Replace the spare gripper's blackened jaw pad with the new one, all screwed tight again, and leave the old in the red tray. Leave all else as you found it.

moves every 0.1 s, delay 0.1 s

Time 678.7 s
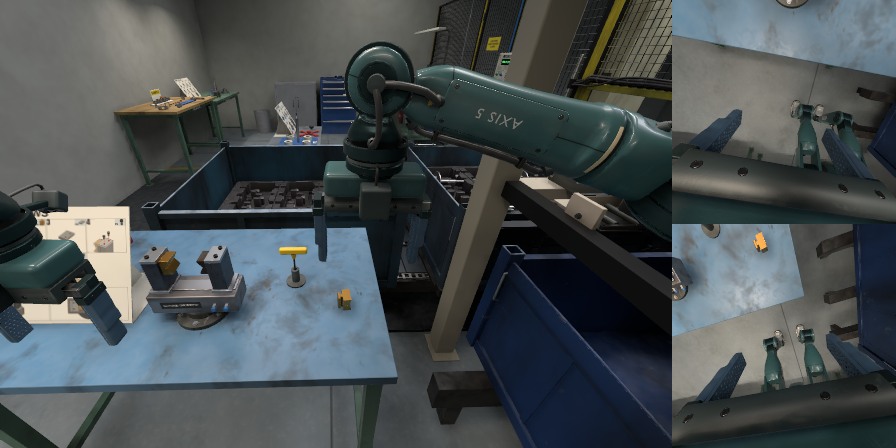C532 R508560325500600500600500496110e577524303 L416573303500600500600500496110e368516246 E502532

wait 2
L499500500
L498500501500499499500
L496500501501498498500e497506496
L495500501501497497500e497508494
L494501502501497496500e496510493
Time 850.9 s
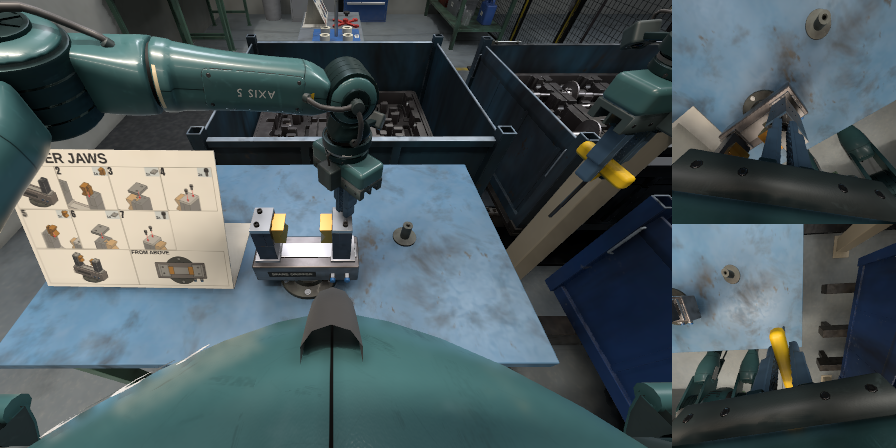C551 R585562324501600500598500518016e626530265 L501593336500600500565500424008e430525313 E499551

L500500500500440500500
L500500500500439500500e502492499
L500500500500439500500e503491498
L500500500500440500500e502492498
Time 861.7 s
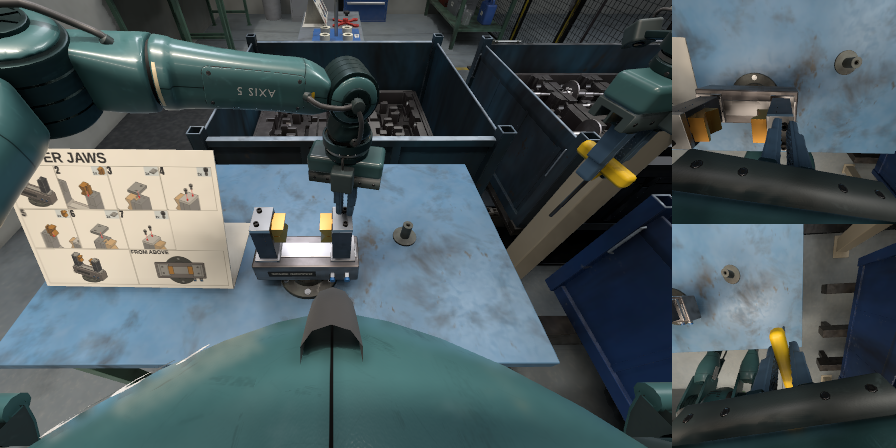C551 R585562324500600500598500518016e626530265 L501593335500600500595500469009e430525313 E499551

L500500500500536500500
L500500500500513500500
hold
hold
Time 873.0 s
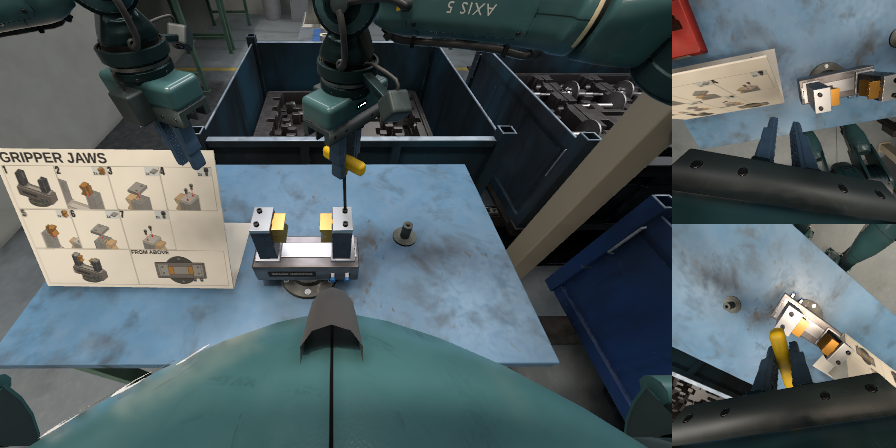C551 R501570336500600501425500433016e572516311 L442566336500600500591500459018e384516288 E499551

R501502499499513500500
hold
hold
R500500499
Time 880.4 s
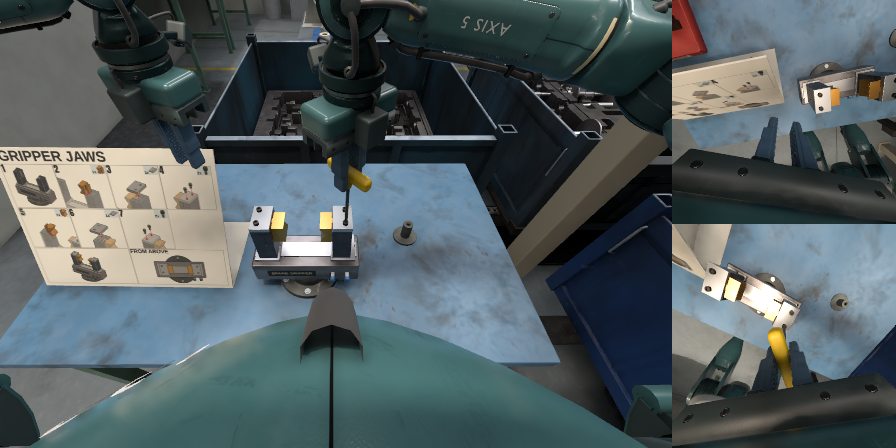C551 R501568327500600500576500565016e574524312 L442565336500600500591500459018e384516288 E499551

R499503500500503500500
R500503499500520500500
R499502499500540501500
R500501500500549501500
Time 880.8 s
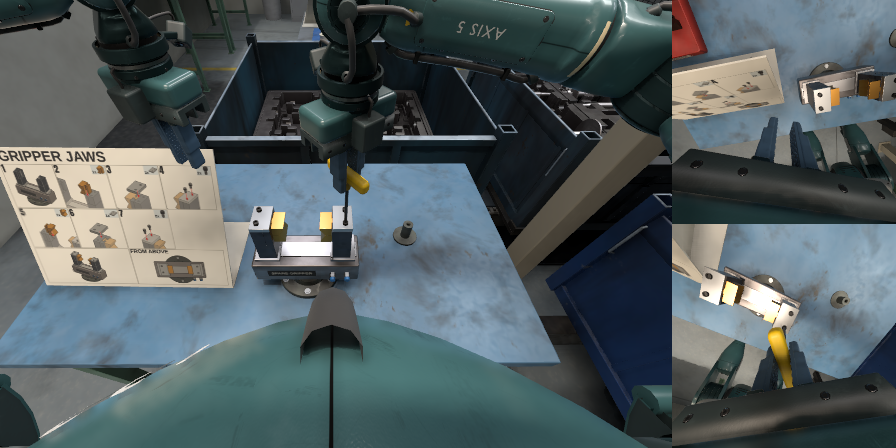C551 R501569327501600500583499555016e574524312 L442565336500600500591500459018e384516288 E499551

R499501500499551500500
R499501501499551500500e500493499
R499501501500551500500e500492499
R500501501500551500500e501493499
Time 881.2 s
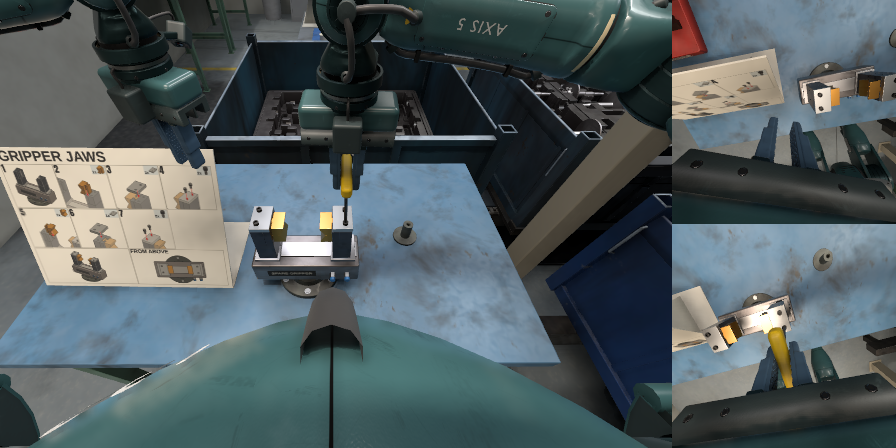C551 R501569327501600500599499484016e574522312 L442565336500600500591500459018e384516288 E499551

R500501501500551500500e501494498
R500501501500551500500
R500501501500551500500
R501501501500551500500
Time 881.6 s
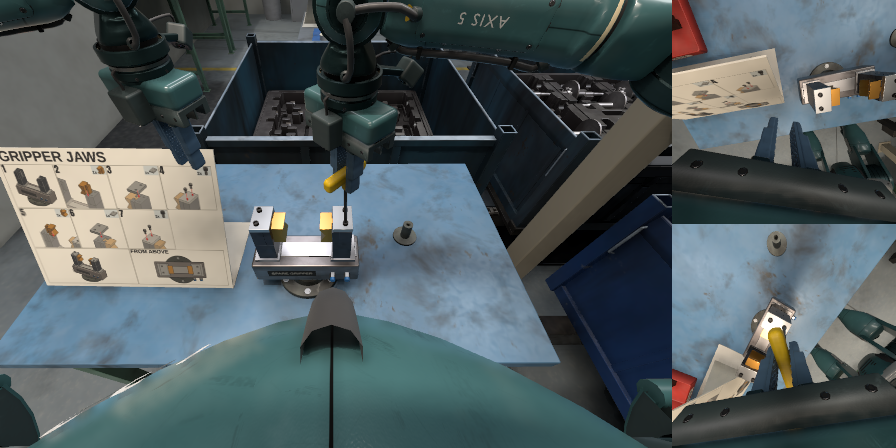C551 R501569328500600499553499415016e574518311 L442565336500600500591500459018e384516288 E499551

R501500501500551500500
R501500501500551500500
R500500501501551500500
R500500501501551499500e499489498
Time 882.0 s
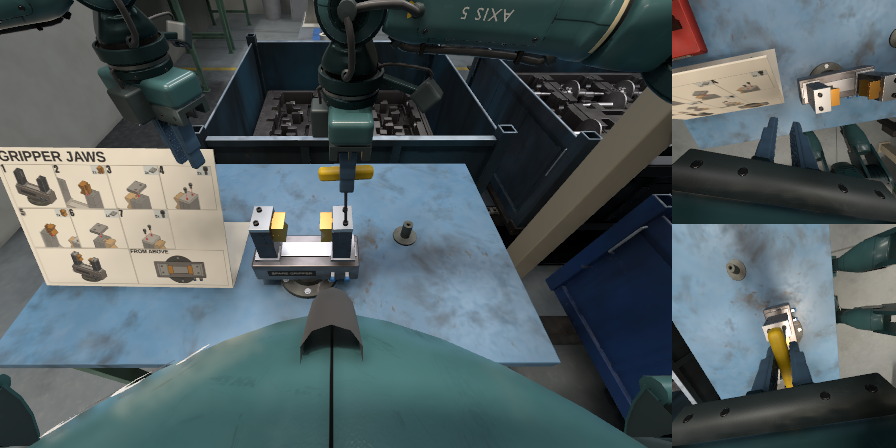C551 R501569328500600499490499401016e574517310 L442565336500600500591500459018e384516288 E499551

R501500501500550499500e499489497
R501500501500549500500e501491497
R502500500501545500500e501492497
R501501500501530500500
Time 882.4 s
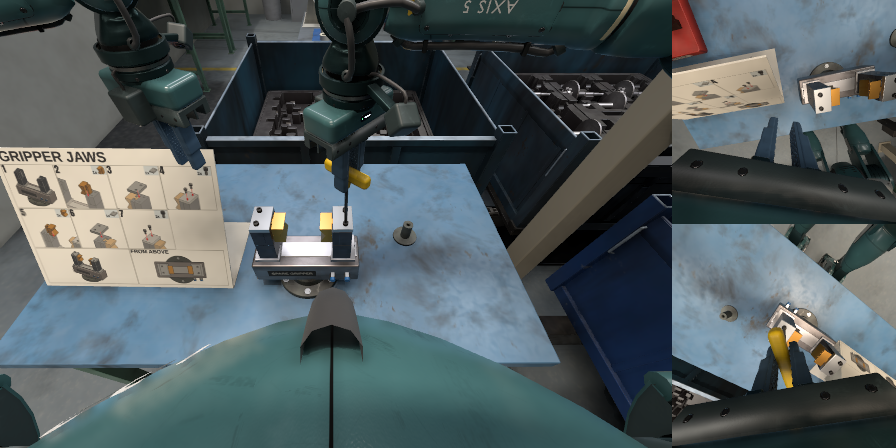C551 R502570328500600499425499434016e574513309 L442566336500600500591500459018e384516288 E499551

R501501501500514499500
hold
hold
hold
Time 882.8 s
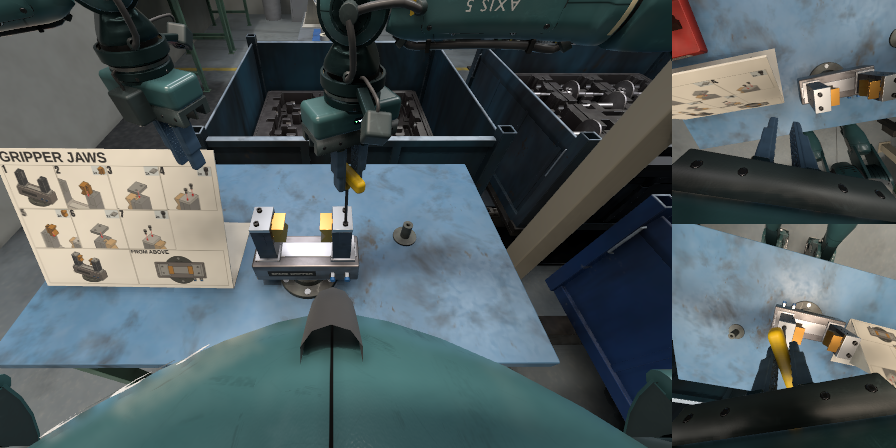C551 R502570328499600500410499456016e574512309 L442566336500600500591500459018e384516288 E499551

R501501500500516499500
R500501500500532499500
R500501499500538499500
R500501500500538499500
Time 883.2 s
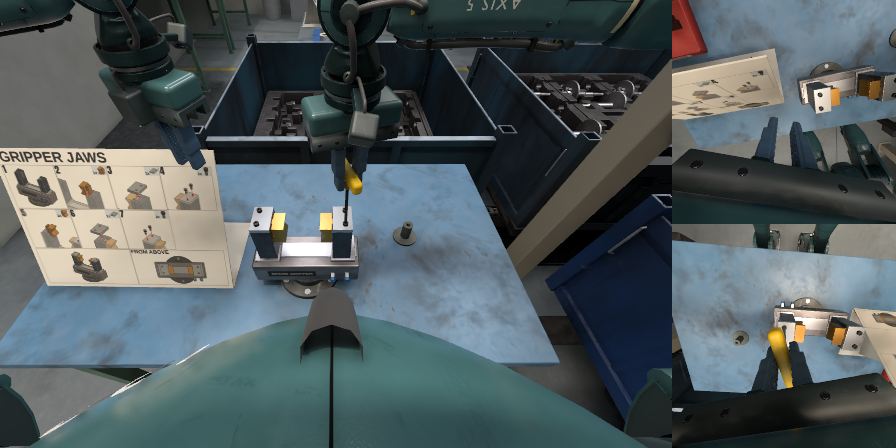C551 R502570328499600500403499477016e574511309 L442566336500600500591500459018e384516288 E499551

R500501500500538500500
R500501501500535500500
R500501501500524500500
R500501501500512500500
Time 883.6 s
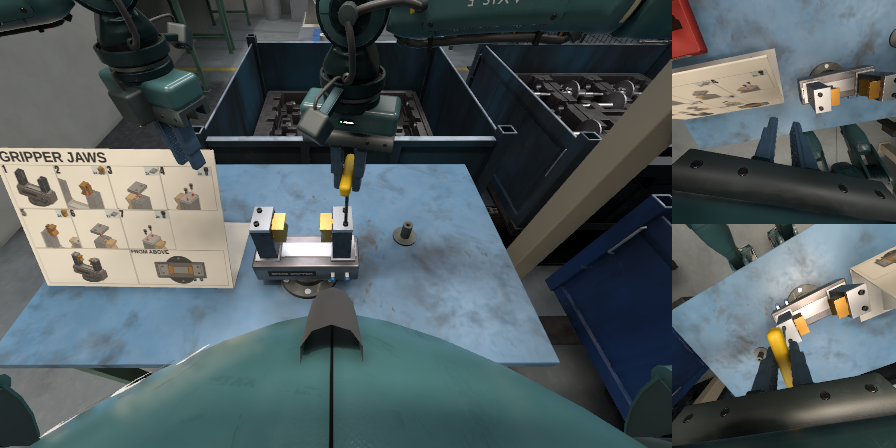C551 R502570327500600500404500528017e574508308 L442566336500600500591500459018e384516288 E499551

R500501501500506500500
hold
hold
R501501501499517500500
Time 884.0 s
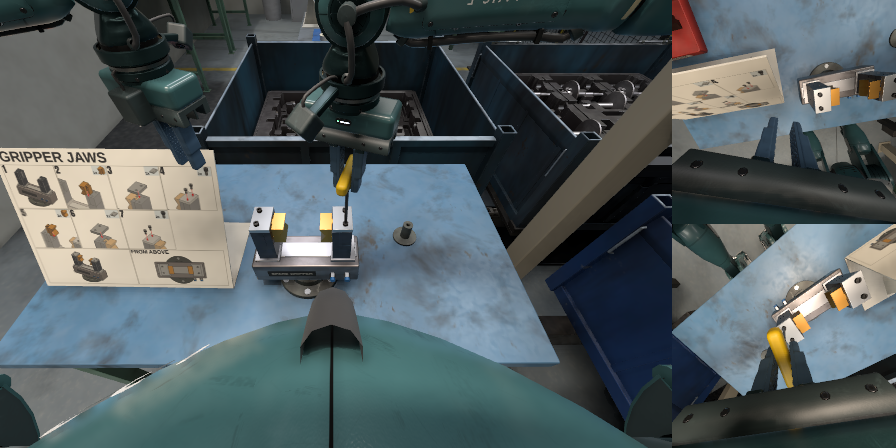C551 R501570327500600500407500536017e573508308 L442566336500600500591500459018e384516288 E499551

R501501501499530500500e498492497
R501501501500525500500
R500501501500514499500
hold
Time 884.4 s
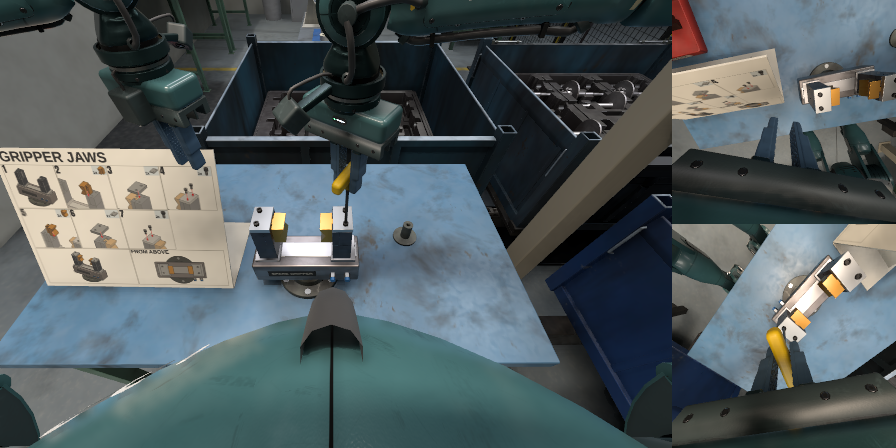C551 R502570327500600500419500559017e573505307 L442566336500600500591500459018e384516288 E499551

hold
R501501501500486500500
R501500501500472500500
R500498501500477500500
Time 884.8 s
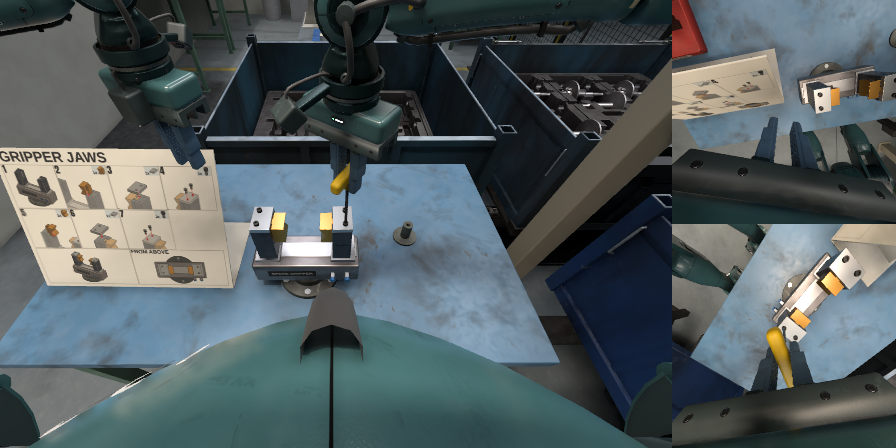C551 R502570327500600500417500556017e573506307 L442566336500600500591500459018e384516288 E499551

R499494500
R499492500500498500500
R501491501500498500500
R508486506500492500500
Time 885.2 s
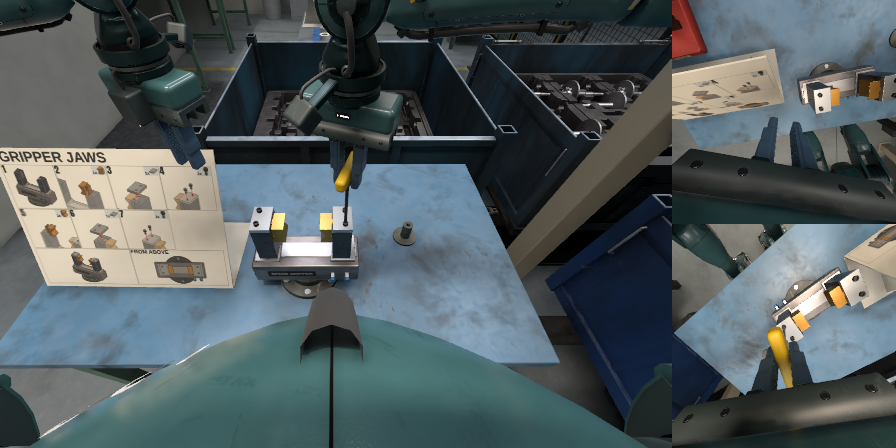C551 R502568328500600500407500538016e573506307 L442566336500600500591500459018e384516288 E499551

R517481512500483500500
R529488520500470500500
R539498527500458500500
R545501532500453500500
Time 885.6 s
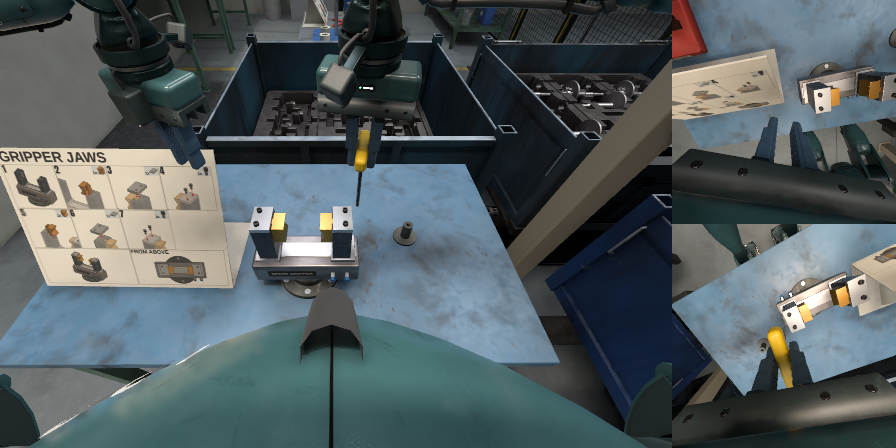C551 R509562333500600500401500513016e579507306 L442566336500600500591500459018e384516288 E499551

R545499533500452500500
R545500531500451500500e520511494
R543505529500451500500
R537518527500453499500
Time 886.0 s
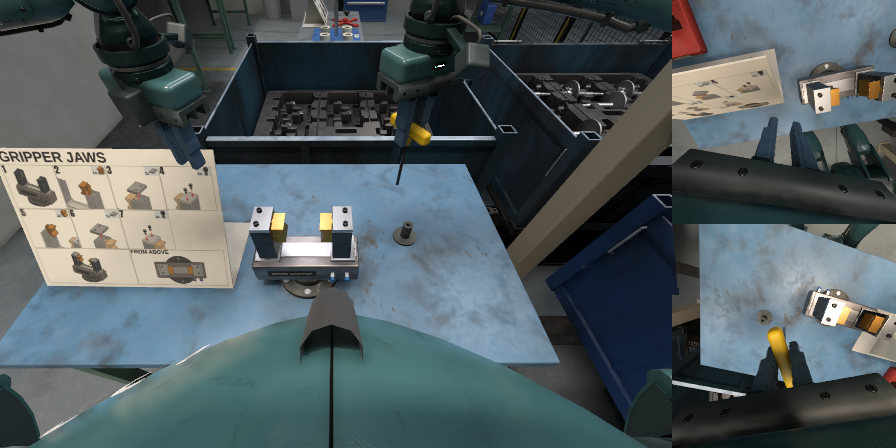C551 R528562346499600500416499445017e589513303 L442566336500600500591500459018e384516288 E499551

R528533524501456500500
R517545516501463500500
R507552508500471500500
R502555502500477500500
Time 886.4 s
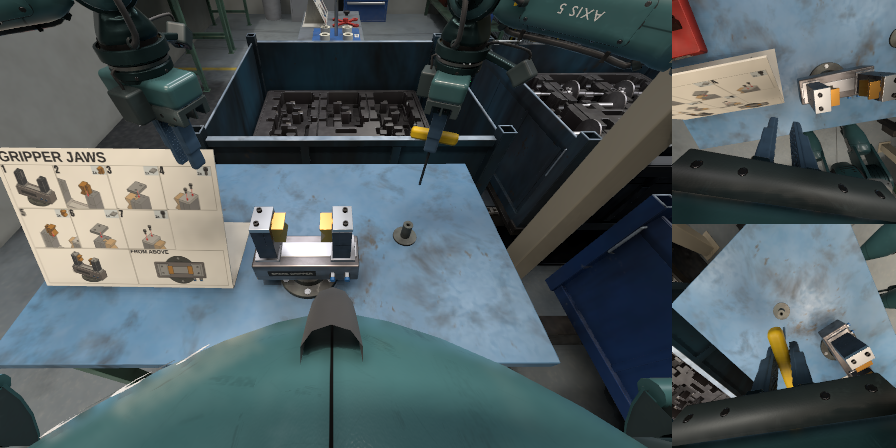C551 R541575356500600500465499406016e594522303 L442566336500600500591500459018e384516287 E499551

R500554500500481500500
R500546500501484500500e499516502
R499535501501488500500e498512502
R499521500500493500500
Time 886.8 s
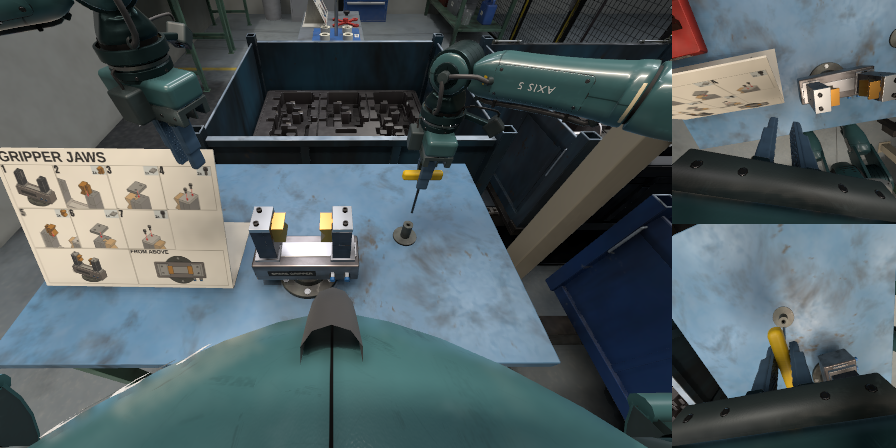C551 R541597357500600499494499400016e594532305 L442565336500600500591500459018e384516287 E499551

R499511500
R500505500
R501502500
hold
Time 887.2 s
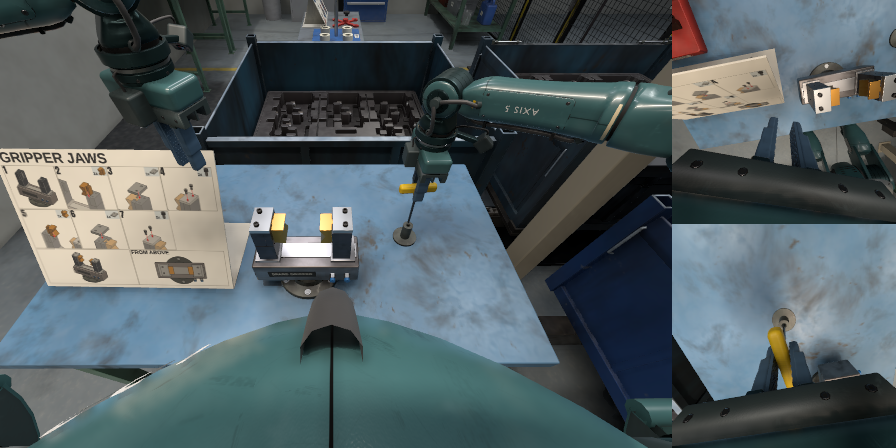C551 R541604357500600499500499400016e593536305 L442566336500600500591500459018e384516288 E499551

hold
hold
R500500499
R500502499
R500503499
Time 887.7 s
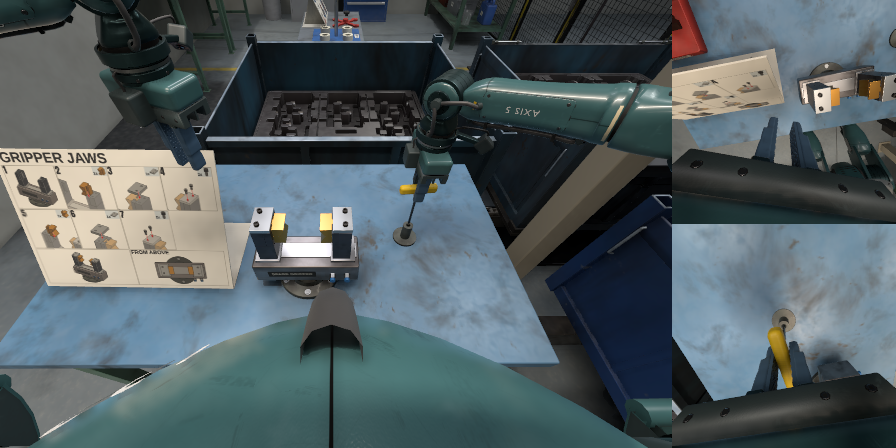C551 R541605357500600499500499400016e593536305 L442566336500600500591500459018e384516288 E499551

R500504499
R500504499
R501505500
R501506500
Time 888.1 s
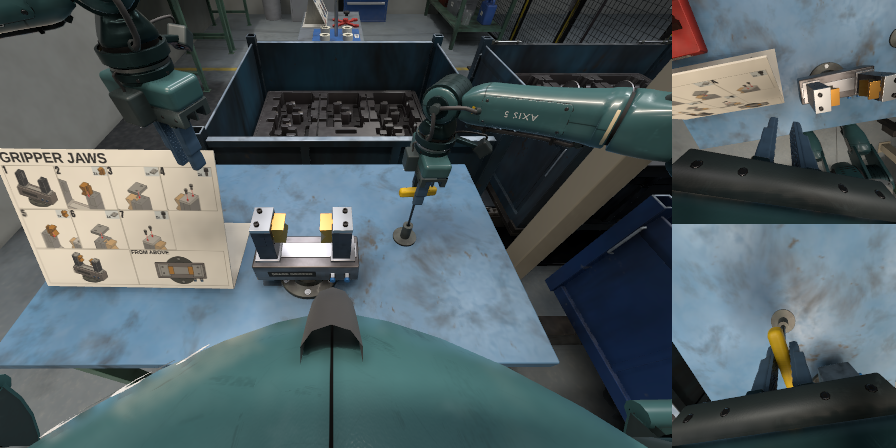C551 R541606356500600499500499400016e593536305 L442566336500600500591500459018e384516288 E499551

R500507500
hold
hold
hold
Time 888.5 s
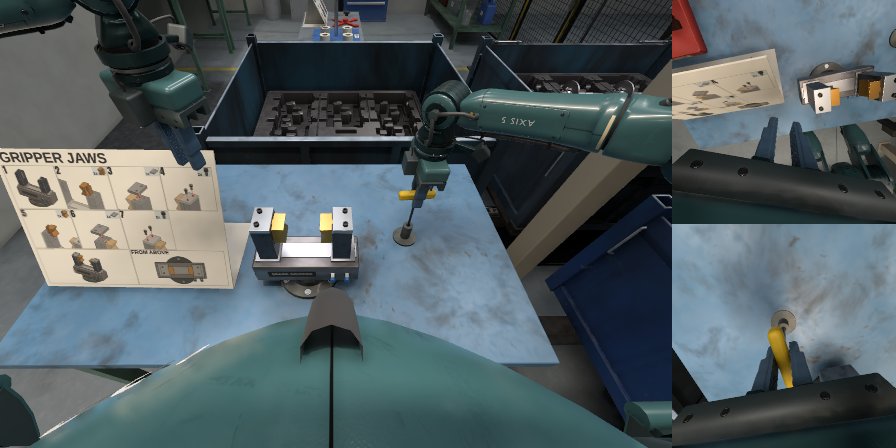C551 R541609357500600500500500400016e593538305 L442566336500600500591500459018e384516288 E499551

R499509500
R500517501
R500521500
R501518499500500500524
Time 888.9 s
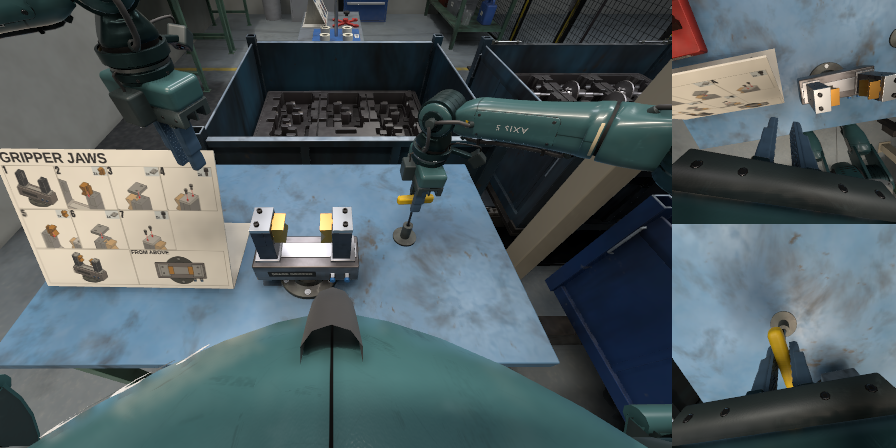C551 R541613357500600499500499400016e593539305 L442566336500600500591500459018e384516288 E499551

R501511499
hold
hold
hold
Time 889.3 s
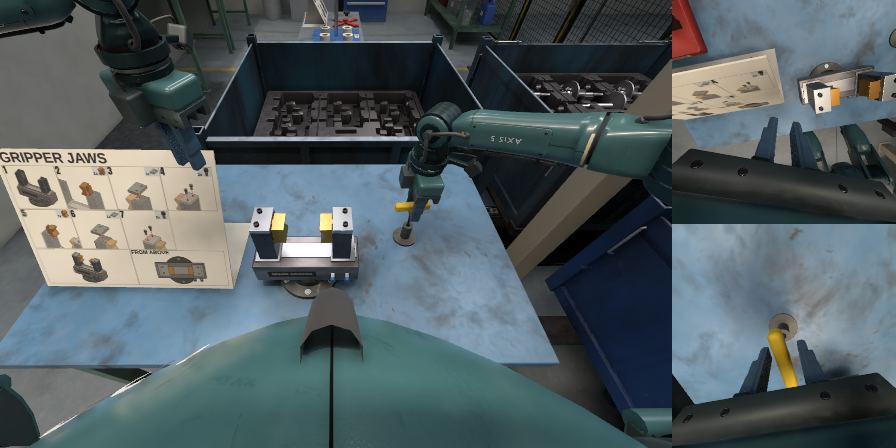C551 R541617356500600499500499400040e592542305 L442566336500600500591500459018e384516288 E499551

hold
R500497500
R500484500
R500469499
R502459496
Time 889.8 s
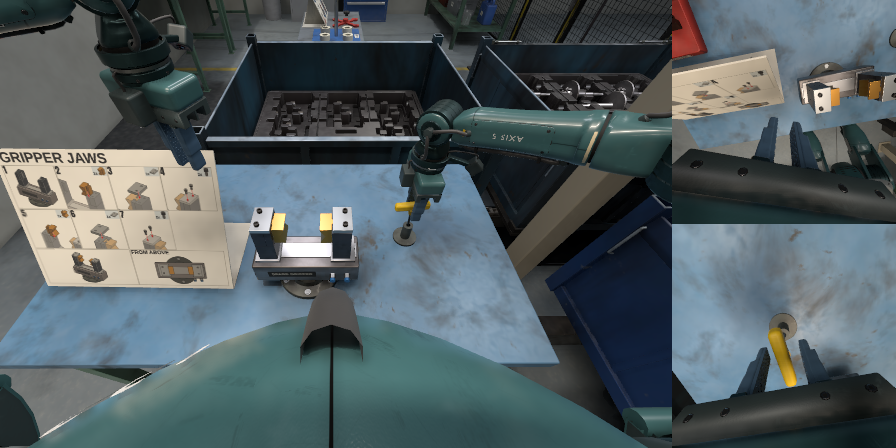C551 R541614356500600499500499400040e593541305 L442566336500600500591500459018e384516288 E499551

R505455491
R510455484
R514458477
R516461473e524480479
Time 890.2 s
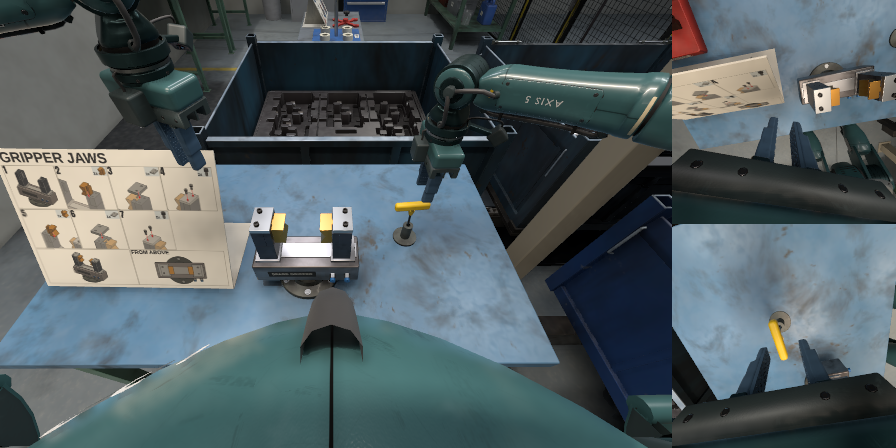C551 R544594351500600500500500400040e601530300 L442566336500600500591500459018e384516288 E499551

R516463471
R514469476
R510477483
R505487491
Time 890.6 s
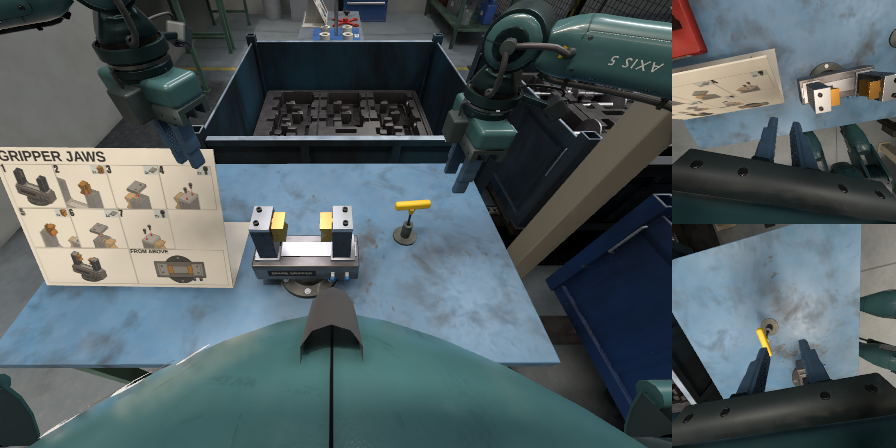C551 R551578341500600500500500400040e609524292 L442565336500600500591500459018e384516288 E499551

R502494497
R501498500500500500500
hold
hold
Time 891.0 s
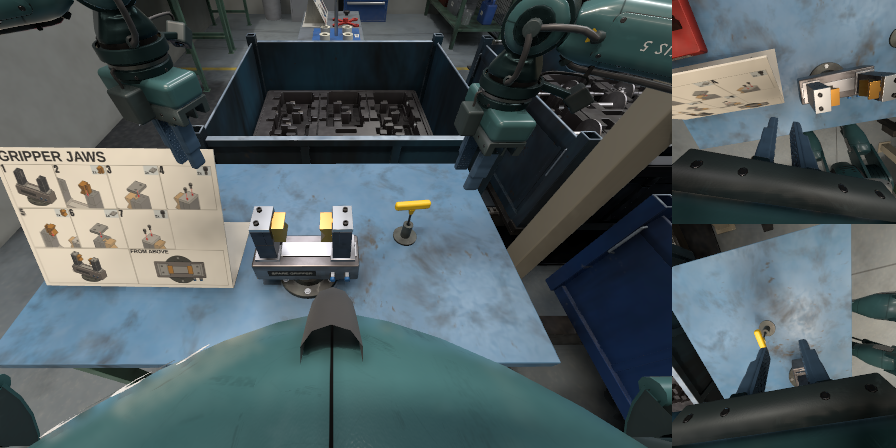C551 R552576339500600500500500400040e609523291 L442565336500600500591500459018e384516288 E499551

hold
hold
hold
hold
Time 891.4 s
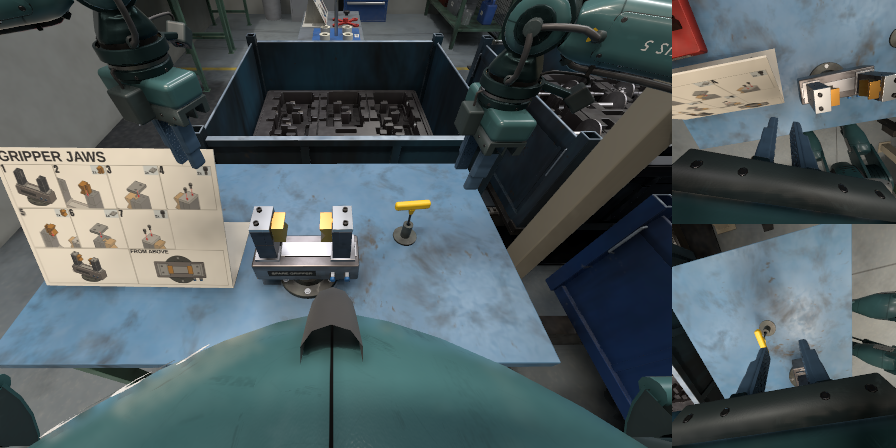C551 R552576339500600500500500400040e609523291 L442565336500600500591500459018e384516288 E499551

hold
hold
hold
hold
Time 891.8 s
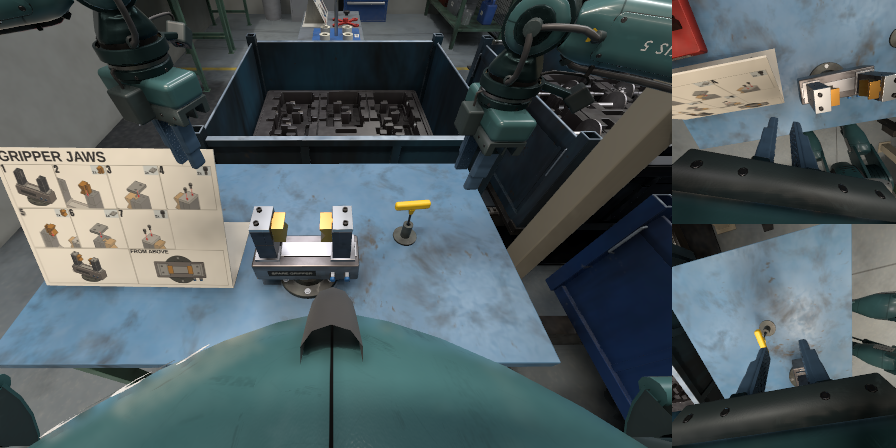C551 R552576339500600500500500400040e609523291 L442565336500600500591500459018e384516288 E499551

done
